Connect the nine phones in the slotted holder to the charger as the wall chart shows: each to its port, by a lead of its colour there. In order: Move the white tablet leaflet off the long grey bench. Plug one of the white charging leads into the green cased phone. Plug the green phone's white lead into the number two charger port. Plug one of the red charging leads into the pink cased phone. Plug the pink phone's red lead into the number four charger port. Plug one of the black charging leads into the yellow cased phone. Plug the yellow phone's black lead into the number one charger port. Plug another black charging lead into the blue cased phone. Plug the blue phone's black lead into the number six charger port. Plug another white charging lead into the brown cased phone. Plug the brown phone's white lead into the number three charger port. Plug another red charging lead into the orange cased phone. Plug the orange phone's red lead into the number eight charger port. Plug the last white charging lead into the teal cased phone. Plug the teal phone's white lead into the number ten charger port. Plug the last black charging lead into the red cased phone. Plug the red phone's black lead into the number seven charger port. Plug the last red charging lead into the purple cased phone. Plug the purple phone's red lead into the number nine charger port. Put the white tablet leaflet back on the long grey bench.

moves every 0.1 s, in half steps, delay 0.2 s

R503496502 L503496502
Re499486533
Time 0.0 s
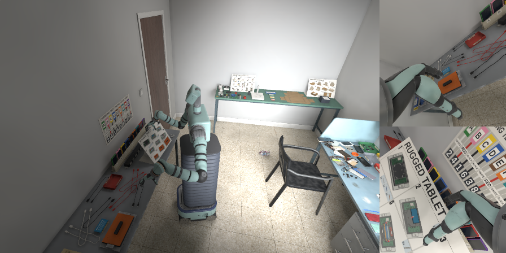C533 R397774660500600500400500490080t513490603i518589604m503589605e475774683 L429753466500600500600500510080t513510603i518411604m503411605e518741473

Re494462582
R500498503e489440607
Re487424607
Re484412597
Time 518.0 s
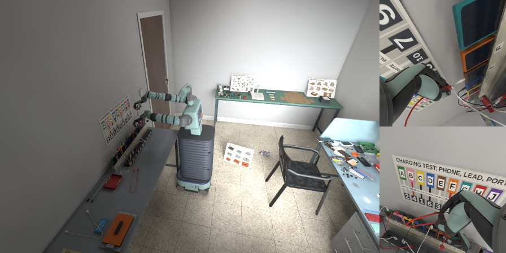C533 R362723677482580443403497526000t514532590i516544591m505538554e435721749 L348780687492537407600504493001t511468604i516455605m503455605e409738665

hold
R503496502 L506496499
R505490507501504506500 L511496499500502500500
R510480513500510510500 L517498498498504499500
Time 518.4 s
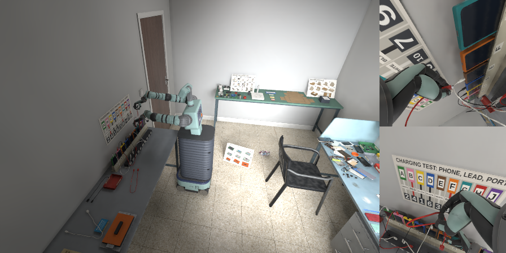C533 R362723677482580443403497526000t514532590i516544591m505538554e435721749 L348780687492537407600504493000t511468604i516455605m503455605e409738665

R513470523499522517500 L524498499496506499500t504483493
R513460528499532527500 L532498498496506499500
R515452532499538533500 L540500498496508499500
R515450535500542536500 L542500498497510498500
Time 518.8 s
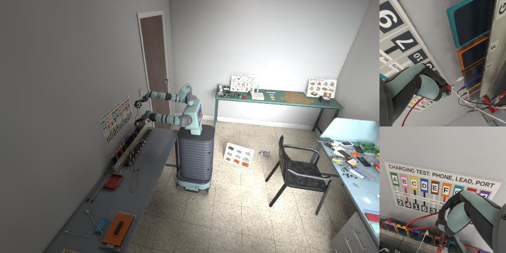C533 R363717681463576447410485541000t514532590i516544591m505538554e435720754 L353780687488534407599503488000t512468604i516455605m503455605e409736662

R514450534498540534500 L540498498497510498500
R514454531499536530500e505480497 L535500497494508498500e502480494
R511464524500530523500 L528500500496506499500e503478505
R508474516499520517500 L521498499498504499500e502484507
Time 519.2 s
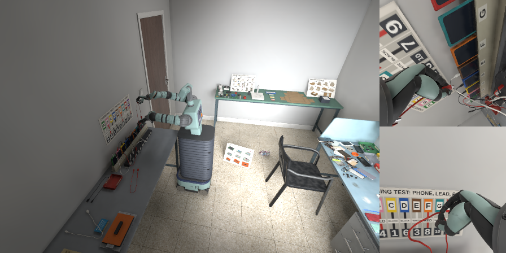C533 R365708688434564459429467562000t514532590i516544591m505538554e436717756 L360781686482532407598501481000t512468604i516455605m503455605e408733659

R505488509501510508500 L513496500
R503494502500504503500
R502496501
hold
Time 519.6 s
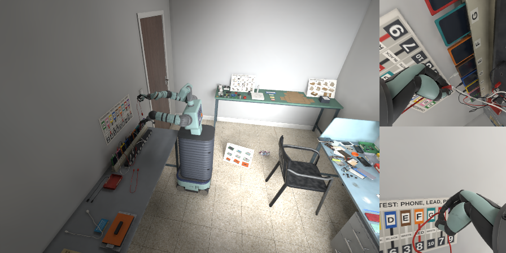C533 R365704692424556469442460571000t514532590i516544591m505538554e436715754 L363781686479531407598500478000t512468604i516455605m503455605e409728659

Lt504484494i500513495m500504498
Lt502493498i500506498m500502499
Lt500501500i500500499m500499500
Li500499500
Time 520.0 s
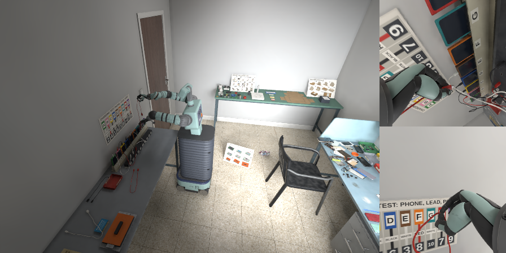C533 R365704692423556469442460571000t514532590i516544591m505538554e436715754 L363781686479531407598500478001t512469604i516455606m503455605e409728659

Lt500501500i500499500m500498500
Lt500502500i500498500m500497500
Lt500504500i500497500m500496500
Lt500509500i500489500m500490500
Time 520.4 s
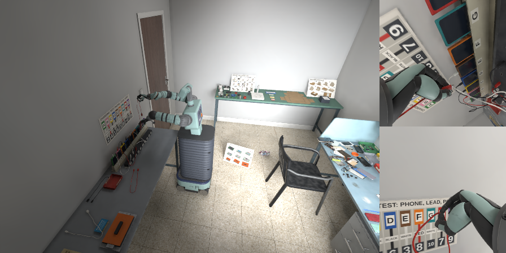C533 R365704692423556469442460571000t514532590i516544591m505538554e436715754 L363781686479531407598500478005t512471604i516453606m503453605e409728659

Lt500510500i501488500m500489500
Lt501506500
hold
hold
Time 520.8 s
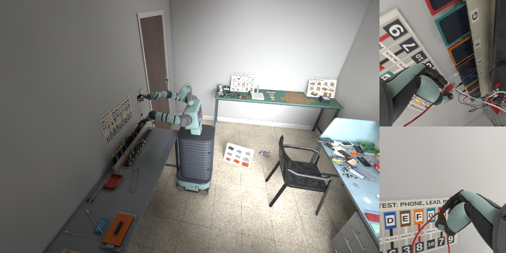C533 R365704692423556469442460571000t514532590i516544591m505538554e436715754 L363781686479531407598500478026t512480605i517441606m503442605e409728659

Lt500501500
hold
hold
hold
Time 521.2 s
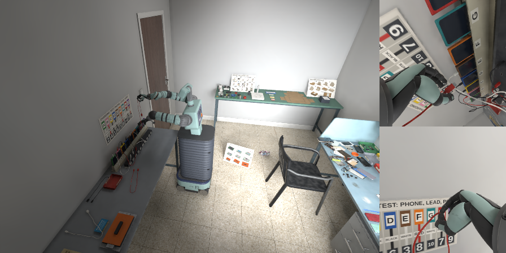C533 R365704692423556469442460571000t514532590i516544591m505538554e436715754 L363781686479531407598500478028t513481604i517440606m503441605e409728659

hold
hold
hold
L506490512
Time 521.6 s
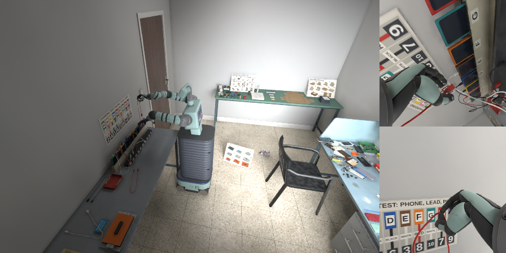C533 R365704692423556469442460571000t514532590i516544591m505538554e436715754 L363781686479531407598500478028t513481604i517440606m503441605e409728659

L510482526
L511468532
L510458529
L508452522e512464520
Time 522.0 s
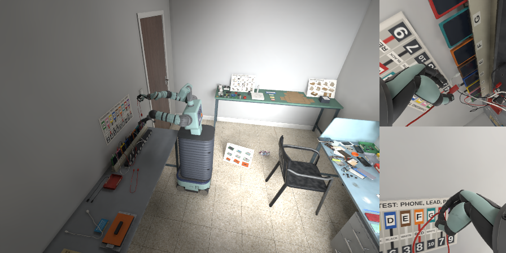C533 R365704691423556469442460571000t514532590i516544591m505538554e436715754 L364779690479531407598500478028t513481604i517440606m503441605e410727662

L506450512e512462514
L503462505
hold
hold
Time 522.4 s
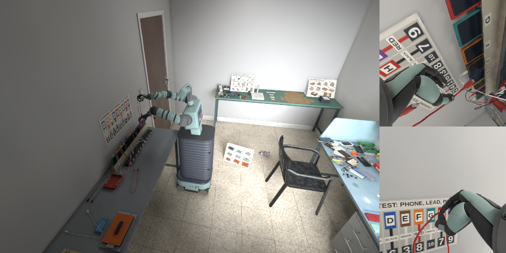C533 R365704692423556469442460571000t514532590i516544591m505538554e436715754 L365768694479531407598500478028t513481604i517440606m503441605e412719666

hold
hold
hold
L502516494500488500500
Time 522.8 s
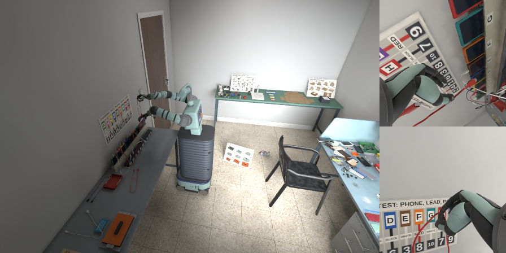C533 R365704692423556469442460571000t514532590i516544591m505538554e436715754 L365768694479531407598500478028t513481604i517440606m503441605e412719665

L500536487500476500500
L498546483500472500500
L497550478500472500500
L498542473500482500500
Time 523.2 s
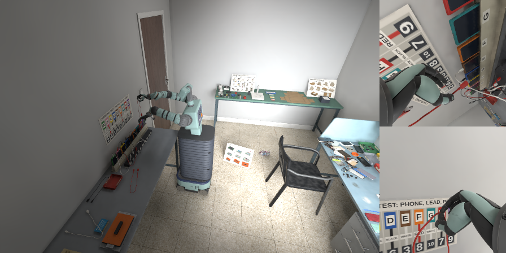C533 R365704692423556469442460571000t514532590i516544591m505538554e436715754 L364775691493531405600500493028t513481604i517440606m503441605e413723670

L501526473
L504512482
hold
L503496500
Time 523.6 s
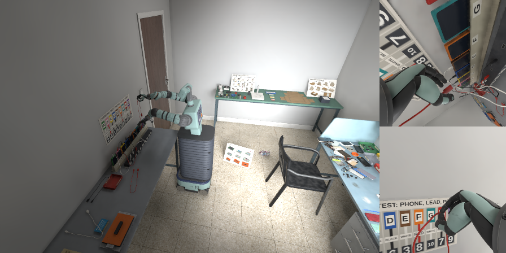C533 R365704692423556469442460571000t514532590i516544591m505538554e436715754 L364783686501531405600500501028t513481604i517440606m503441605e412728670

L502496501
Lt500497500i500504500m500503500
Lt500496499i500503499m500502499
L503494500t501490498i500507498m500504499
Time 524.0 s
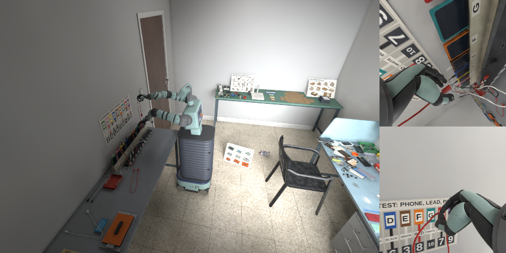C533 R365704692423556469442460571000t514532590i516544591m505538554e436715754 L364783686501531405600500501027t513481604i517441606m503441605e412728670

Lt500499500i500502500m500501500
Lt500494499i500505500m500502500
Lt499503501i500498501m500500501
Lt500497500i500501500m500502500
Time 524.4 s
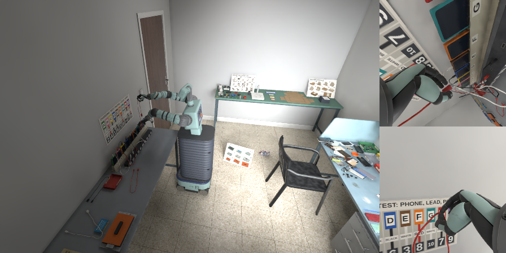C533 R365704692423556469442460571000t514532590i516544591m505538554e436715754 L364782686501531405600500501017t513475604i517446605m503444605e412727670

Lt500502501i500501500
Lt500497501i500504500m500505500
Lt500497500i500504500m500505500
Lt500495500i500504500m500505500
Lt500495500i500505500m500505500
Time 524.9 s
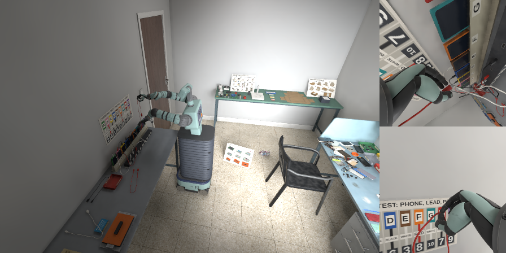C533 R365704692423556469442460571000t514532590i516544591m505538554e436715754 L364782686501531405600500501013t513474605i517448605m503448605e412727670

Lt500496500m500505500
Lt500495500i500505500m500505500
Lt500499500i500501500
Lt501491497i500505498m501502499
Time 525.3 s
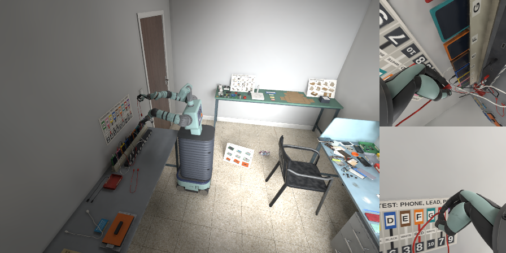C533 R365704692423556469442460571000t514532590i516544591m505538554e436715754 L364782686501531405600500501004t513470605i517452606m503453606e412727670

Lt501484493i500509495m501503497
Lt502480491i499512494m501505496
Li499512495
Lt502483493m500507497
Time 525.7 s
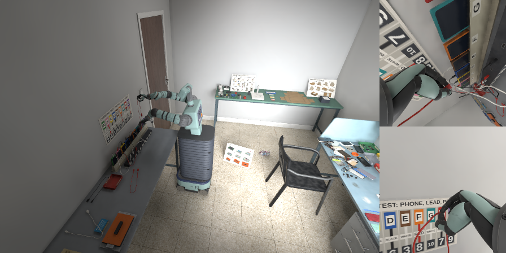C533 R365704692423556469442460571000t514532590i516544591m505538554e436715754 L364782686501531405600500501002t513468604i518454605m504454605e412727670

Lt501492497i500506498m500503499
Lt500501500i500500499m500499500
Lt500501500i500499500
Lt500501500i500498500m500498500
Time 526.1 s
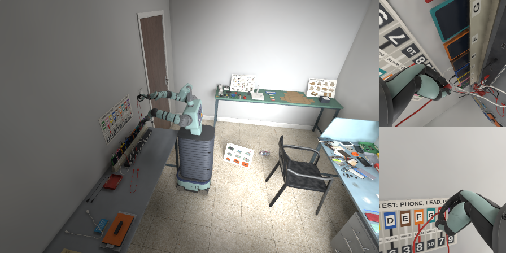C533 R365704692423556469442460571000t514532590i516544591m505538554e436715754 L364782686501531405600500501002t513468604i517453605m504454605e412727670

Lt500502500i500498500m500498500
Lt500503500i500497500m500496500
Lt500509500i500491500m500491500
Lt500509500i500491500m500490500
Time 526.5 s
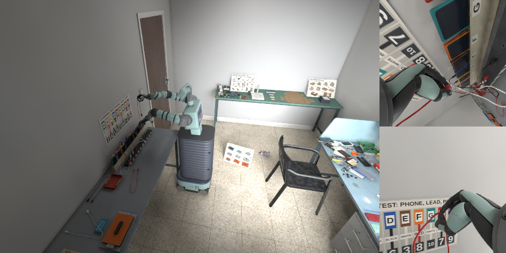C533 R365704692423556469442460571000t514532590i516544591m505538554e436715754 L364782686501531405600500501006t513470604i517451605m504452605e412727670

Lt500507500i500493500
Lt500504500
hold
hold
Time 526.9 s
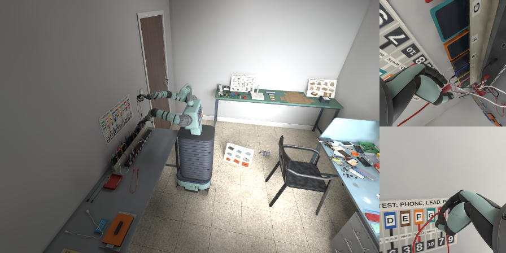C533 R365704692423556469442460571000t514532590i516544591m505538554e436715754 L364782686501531405600500501025t513479604i517442605m504441605e412727670

hold
hold
hold
hold
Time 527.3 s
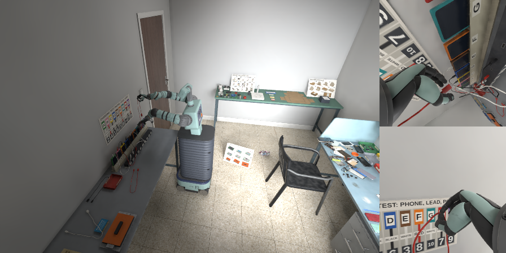C533 R365704692423556469442460571000t514532590i516544591m505538554e436715754 L364782686501531405600500501027t513481604i517441605m504441605e412727670

hold
hold
L503496502t500498500i500501500m500501500
L503498505
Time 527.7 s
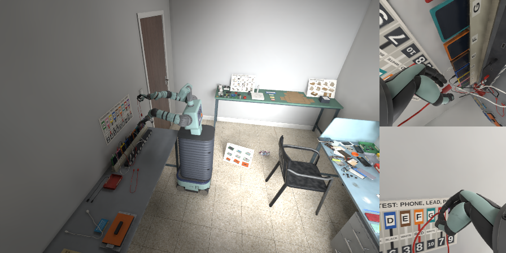C533 R365704692423556469442460571000t514532590i516544591m505538554e436715754 L364782686501531405600500501027t513481604i517441605m504441605e412727670

Lt500492498i500504499m500503499
Lt500496500i500504500m500504500
Lt500497500m500504500
Lt500499501i500503501m500504501
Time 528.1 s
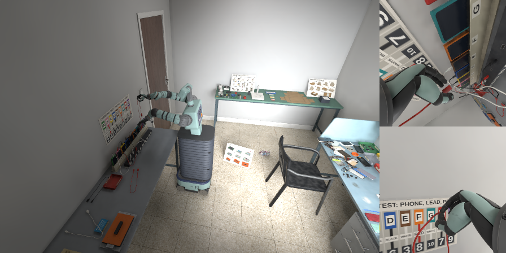C533 R365704692423556469442460571000t514532590i516544591m505538554e436715754 L364783687501531405600500501020t513476604i517444605m504443605e412728671

Lt500498500i500504500m500504500
L503496500t500497500i500505500m500505500
Lt500496500i500505500m500505500
Li500505500m500505500
